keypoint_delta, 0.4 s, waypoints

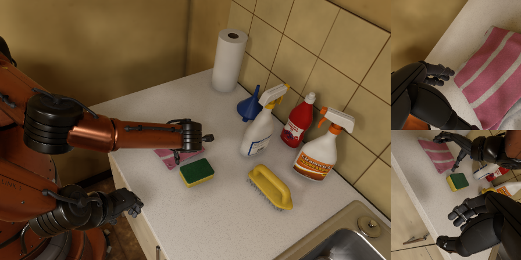R -118 626 307, 0 100 0, 65 0 76, 27, tips 13 19 105, 18 59 105, 3 59 105, -11 59 102. L -27 711 574, -3 100 5, 54 6 -84, 81, tips 13 17 101, 17 -93 102, 3 -95 102, -11 -94 100. Camera 768, 6 73 68, 100 -8 0

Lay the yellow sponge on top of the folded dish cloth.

R501500500496501497502501504t500499500i500501500m500501500r500500500 L558485455518495499528503506t500492503i500505502m500504502r500504503
